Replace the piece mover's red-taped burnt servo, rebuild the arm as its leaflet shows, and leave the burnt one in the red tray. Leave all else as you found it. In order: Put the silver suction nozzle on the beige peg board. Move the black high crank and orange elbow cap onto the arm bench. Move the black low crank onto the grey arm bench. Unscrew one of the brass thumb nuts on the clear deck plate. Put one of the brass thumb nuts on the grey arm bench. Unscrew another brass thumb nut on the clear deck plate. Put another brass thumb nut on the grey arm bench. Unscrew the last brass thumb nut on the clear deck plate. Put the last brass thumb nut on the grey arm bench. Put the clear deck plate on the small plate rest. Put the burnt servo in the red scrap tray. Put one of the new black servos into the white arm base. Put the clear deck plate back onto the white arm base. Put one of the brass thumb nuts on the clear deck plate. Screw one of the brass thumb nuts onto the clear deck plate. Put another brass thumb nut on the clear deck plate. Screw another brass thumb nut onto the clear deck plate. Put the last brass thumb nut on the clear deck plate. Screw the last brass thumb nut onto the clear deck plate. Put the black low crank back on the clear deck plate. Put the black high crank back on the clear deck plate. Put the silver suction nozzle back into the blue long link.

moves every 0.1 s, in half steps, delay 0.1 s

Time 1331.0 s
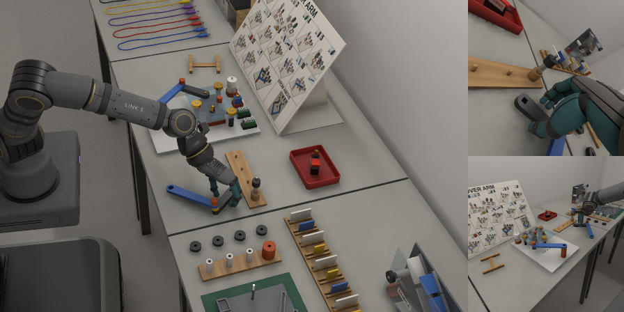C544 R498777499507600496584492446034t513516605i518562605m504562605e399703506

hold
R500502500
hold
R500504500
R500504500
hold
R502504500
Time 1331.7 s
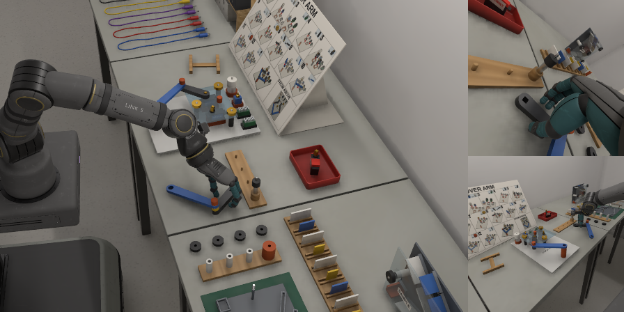C544 R498777499507600496584492446034t513516605i518562605m504562605e399703506

hold
R502504500
R500504498
hold
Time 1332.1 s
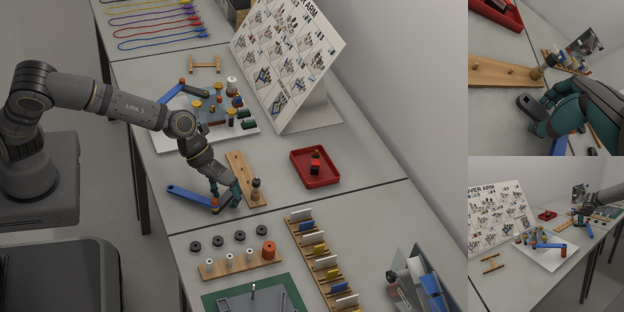C544 R498778499507600496584492446034t513516605i518562605m504562605e399703505

R500504500e500504488
R500500500e500500500
hold
hold
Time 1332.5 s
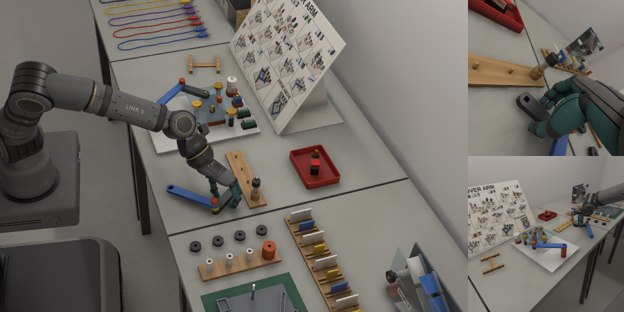C544 R498778499506600496584492446033t513517605i518562605m504562605e399703505

hold
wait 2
Rt500501500i500499500m500499500
Rt500505500i500494500m500495500
hold
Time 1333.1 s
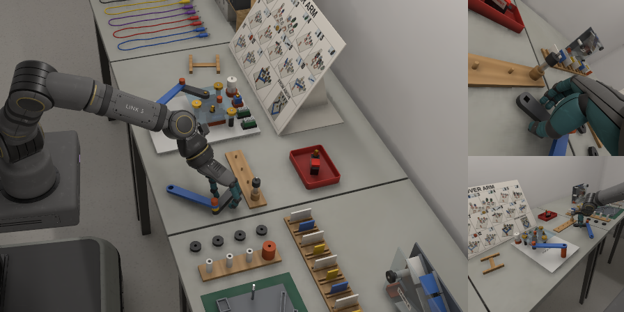C544 R498778499506600496584492446033t513517605i518562605m504562605e399703505

Rt500505500i500494500m500495500
Rt500505500i500494500m500494500
Rt500504500i500494500m500495500
Rt500504500i500494500m500494500
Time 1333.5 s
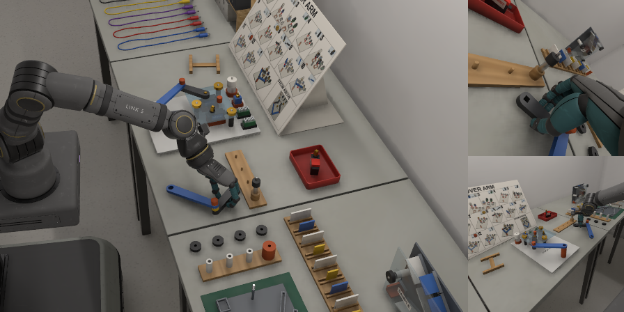C544 R498778499506600496584492446020t513523605i518554606m504555606e399703505

Rt500504500i500494500m500494500
Rt500499500i500499500m500494500
Rt500508498i499494498m500498499
Rt502520493i499487495m500495497
Rt503532486i499481491m500492495
Rt504532485i499480490m500490495
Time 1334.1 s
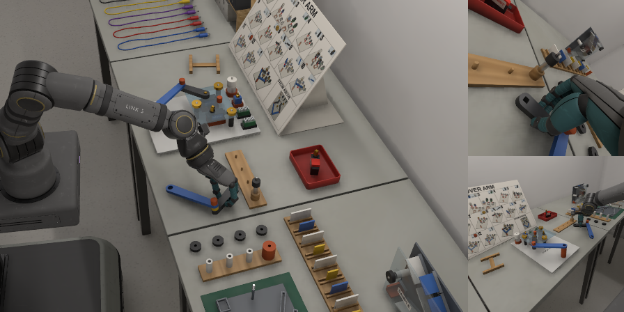C544 R498778499507600496584492446014t513524605i518550606m503551606e399703505

Rt504532485i498479490m501489495
hold
hold
R500498500498500496500
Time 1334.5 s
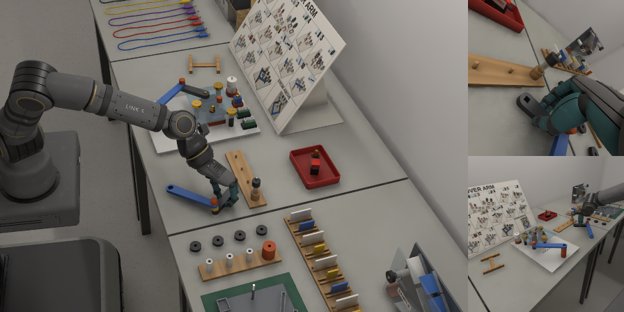C544 R498778498507600496584492446012t513526604i516550605m504550605e399703505

R500496502496500494500
R500496502496502494500e496498498
R502498500498506496500
R502498498500508498500
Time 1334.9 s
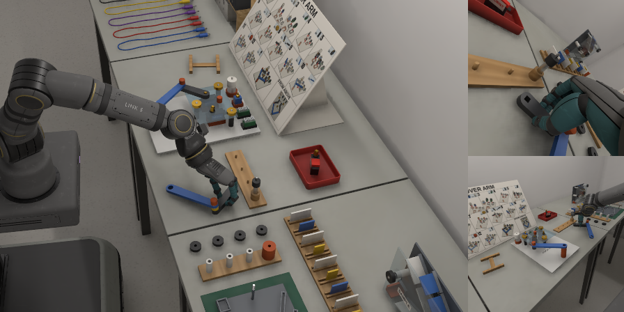C544 R498778499509599494583489446012t513526604i516550605m504551605e399703506

R504498498500510500500
R504498498500510500500
R504498498500510500500e506508492
R502492498
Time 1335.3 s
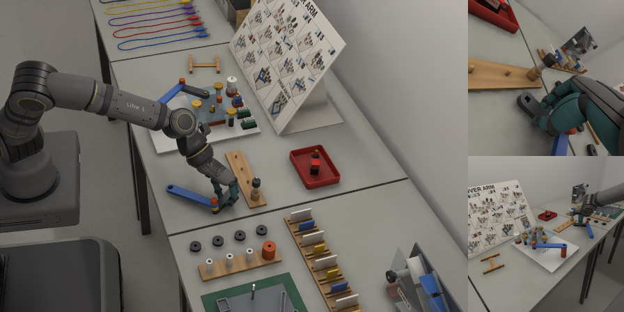C544 R498778498509599494580489441012t513526604i516550605m504550605e400703505

R502482500e496504486
R500466500504502506500
R500454500506500510500
R502444502510500514500
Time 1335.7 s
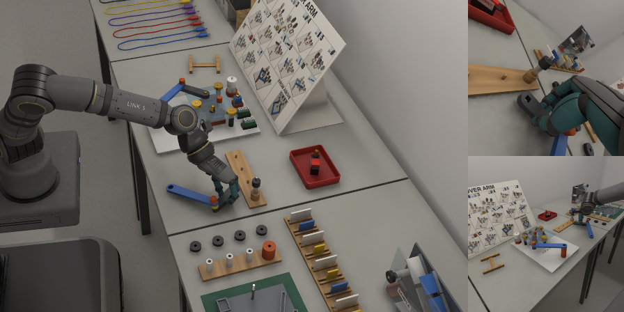C544 R498775498508599494579490440012t513526604i516550605m504550605e399704504

R502438504512500516500
R496436518510498512500
R490438530506496508500
R486438538502494504500
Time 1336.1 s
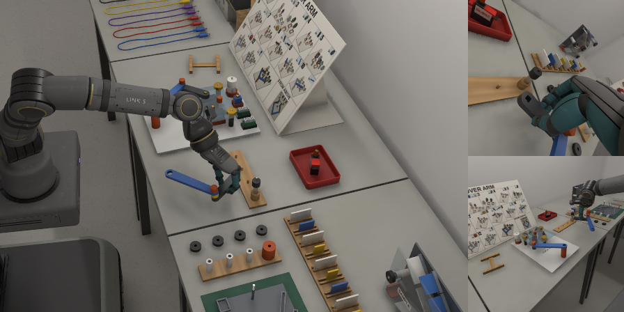C544 R498766500501600500580499440012t513526604i516550605m504550605e399705502

R484442542500494502500
R484456552500494502500
R484474564500492500500
R484486574500492500500
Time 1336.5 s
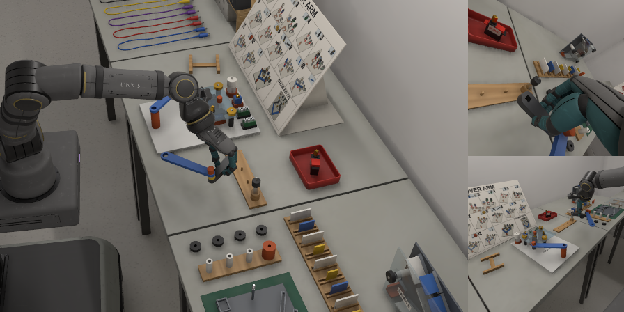C544 R496757506500600500582500442012t513526604i516550605m504550605e396702504

R486492578500492500500
R488492580500492502500
R488496580500492502500
R486496578500492502500
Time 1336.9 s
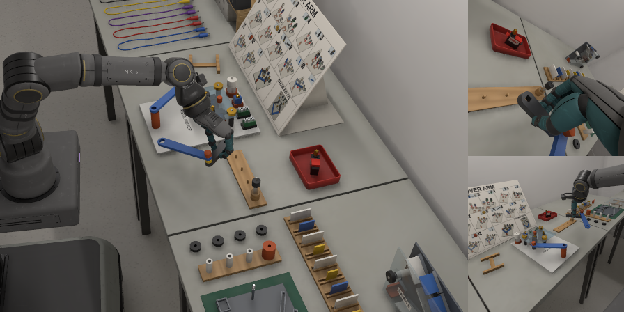C544 R494756518500600500584500446012t513526604i516550605m504550605e395700508

R484494578500490500500
R482494580502490500500
R480494580502490500500
R480494582502492502500
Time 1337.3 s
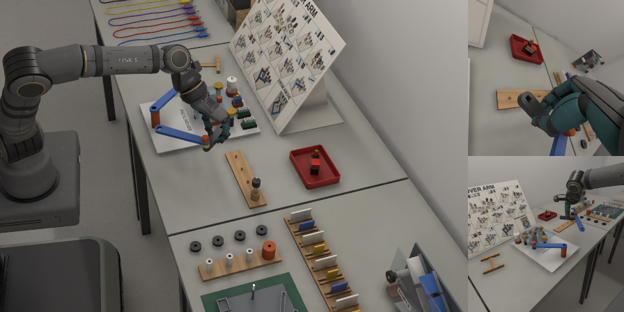C544 R491756530500600500587500450012t513526604i516550605m504550605e395699512

R482494580500492502500
R482496580500492502500
R484498578500492500500
R488502572500492500500
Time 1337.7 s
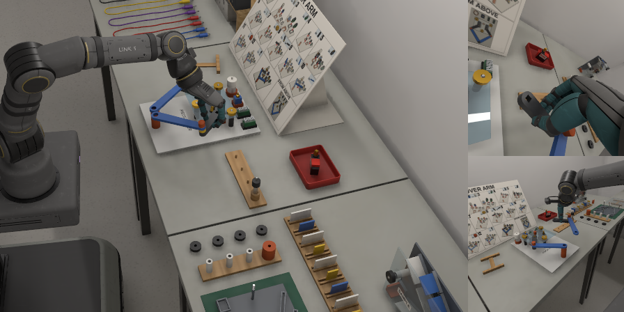C544 R488755543500600500589500454012t513526604i516550605m504550605e395699514

R492506566
R494508560
R494510554500496500500
R494512542
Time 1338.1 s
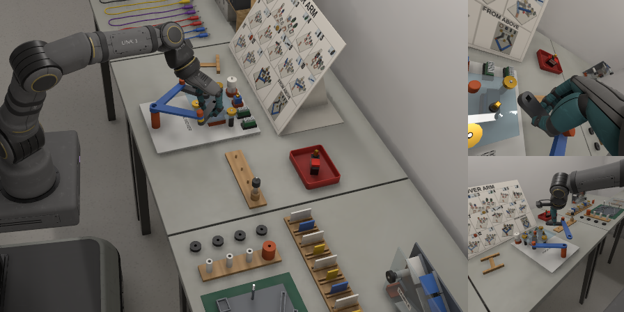C544 R487756553500600500590500456012t513526604i516550605m504550605e398699517

R496514530t503531485
R498516518
R498516514
R500512508
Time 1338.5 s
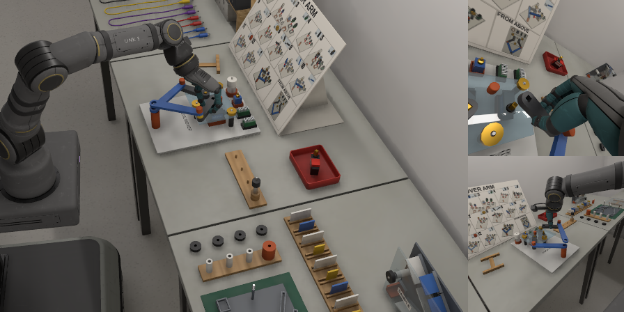C544 R486759558500600500590500457012t513526604i516550605m504550605e401700518

hold
hold
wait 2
R500502500498500502500
R500504500494500504500
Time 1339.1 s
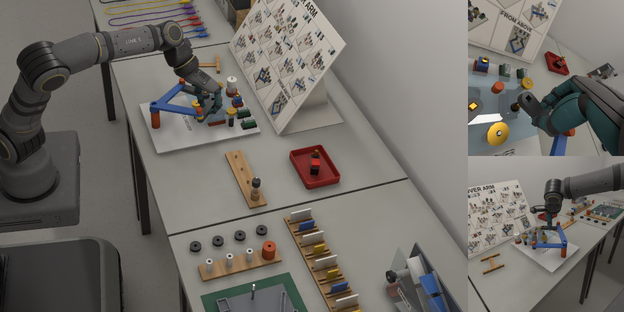C544 R486760559500600500590500457012t513526604i516550605m504550605e401701518

R500506502492498504500
R500506502490498504500
R500506502490498504500
R500506502490498504500
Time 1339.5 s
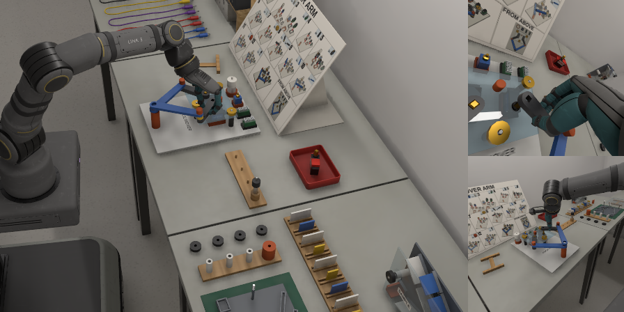C544 R486760559498600497591500458012t513526604i516550605m504550605e403701518

hold
hold
R500500500498500502500
hold
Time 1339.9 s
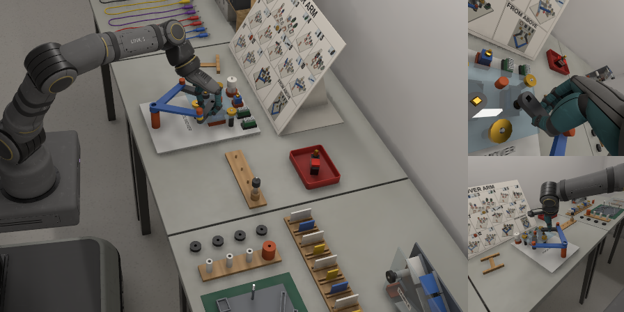C544 R486761559497600493591500459012t513526604i516550605m504550605e405702519

hold
hold
R502498500
hold
R504498502
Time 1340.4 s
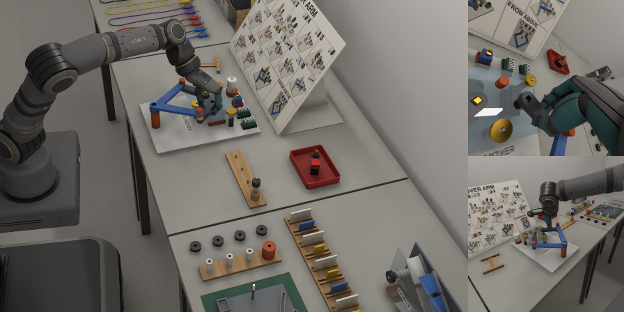C544 R486761559496600492591500459012t513526604i516550605m504550605e405702519

hold
hold
R502498500
hold
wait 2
